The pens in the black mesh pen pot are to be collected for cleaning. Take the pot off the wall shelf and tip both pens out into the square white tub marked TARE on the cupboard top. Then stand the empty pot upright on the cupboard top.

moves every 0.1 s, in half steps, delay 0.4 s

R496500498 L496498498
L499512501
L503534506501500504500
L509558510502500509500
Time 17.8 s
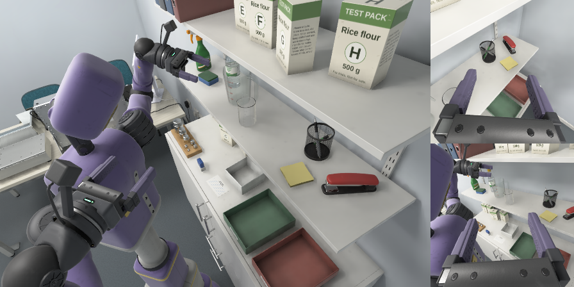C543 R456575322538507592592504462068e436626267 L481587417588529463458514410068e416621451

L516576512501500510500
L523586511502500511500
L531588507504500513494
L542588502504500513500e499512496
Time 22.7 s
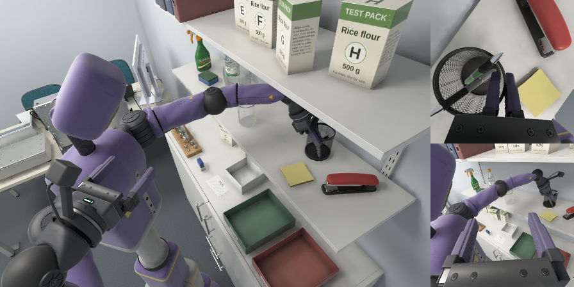C543 R456575322538507592592504462068e436626266 L564646393548582468445499417007e484609412

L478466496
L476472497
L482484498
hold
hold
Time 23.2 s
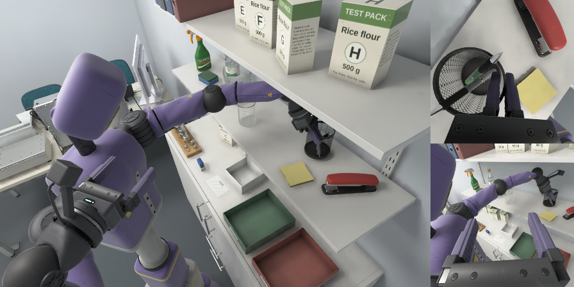C543 R457575322538507592592504462068e436626266 L562641393548582468445499417010e482606416

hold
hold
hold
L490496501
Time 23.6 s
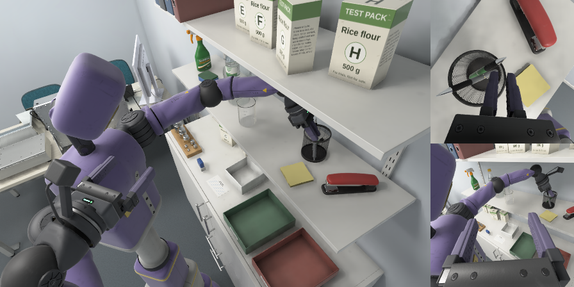C543 R456575322538507592592504462068e436626266 L560639393548582468445499417011e482605417

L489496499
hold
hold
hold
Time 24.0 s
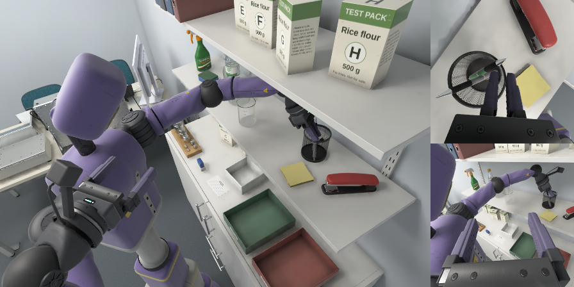C543 R456575322538507592592504462068e436626266 L561639393548582468445499417001e481605418

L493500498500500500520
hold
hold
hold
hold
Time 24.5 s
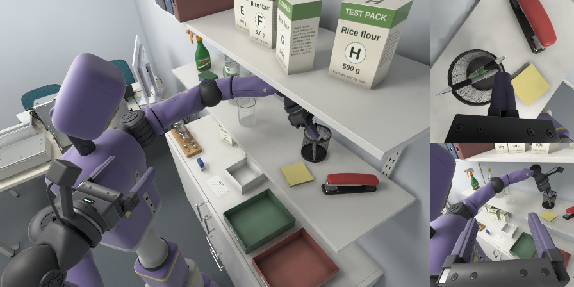C543 R456575322538507592592504462068e436626266 L560639393548582468445499417000e481605418

hold
L492500500501502499500
L489506502501508499500
L486510502499514499500
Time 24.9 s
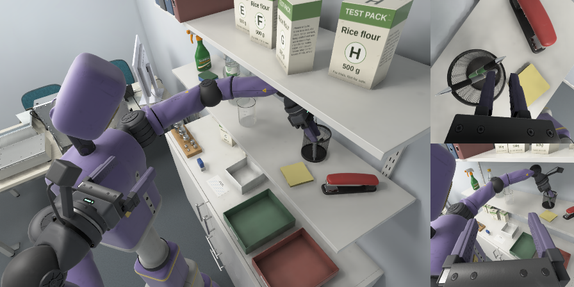C543 R456575322538507592592504462068e436626266 L560639393548582468445499417020e481605418

L487512501499518499500
L490514498499518499500
L492516497499514499500
L493514495500510497500
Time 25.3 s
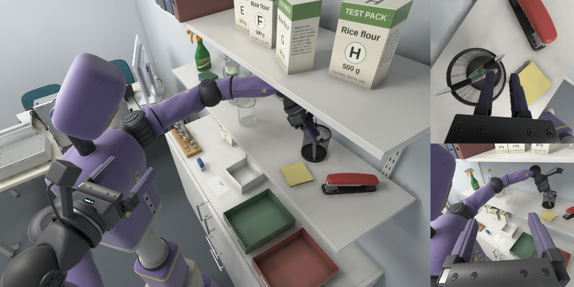C543 R456575322538507592592504462068e436626266 L559641393546582465440500420020e481606419

L496514493
L495510494
L493504495
L493500498
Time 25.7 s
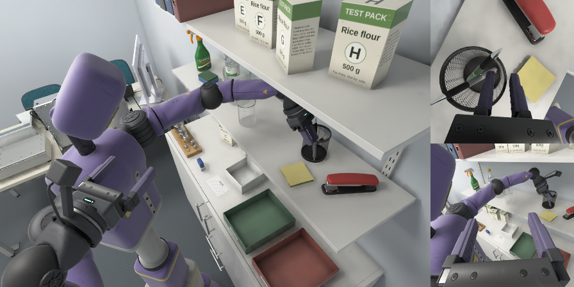C543 R457575322538507592592504462068e436626266 L559644393543581460431500427020e481609419

hold
L493498498500500500480
hold
hold
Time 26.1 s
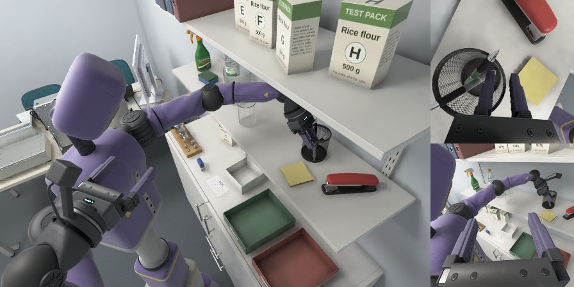C543 R456575322538507592592504462068e436626266 L559646392543581460431500427020e482610418

hold
hold
hold
L492490500
L490474498
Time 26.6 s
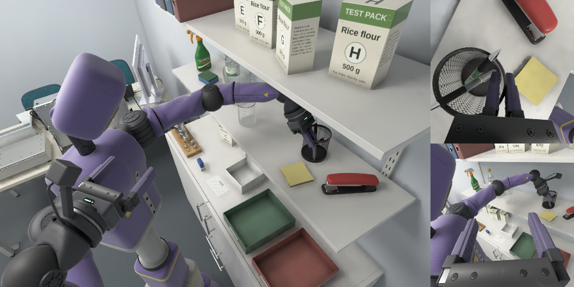C543 R456575322538507592592504462068e436626266 L559646392543581460431500427007e482610418

L487464498
L486464496
L486474496
L490486498
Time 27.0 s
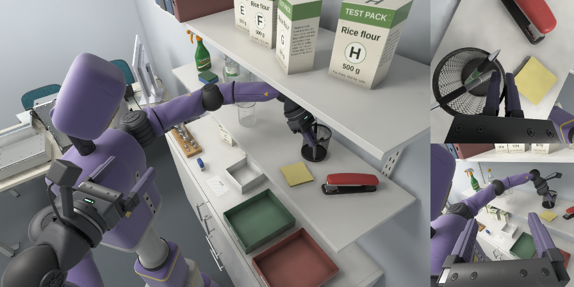C543 R457575322538507592592504462068e436626266 L559644392543581460431500427007e482609418

hold
hold
hold
hold
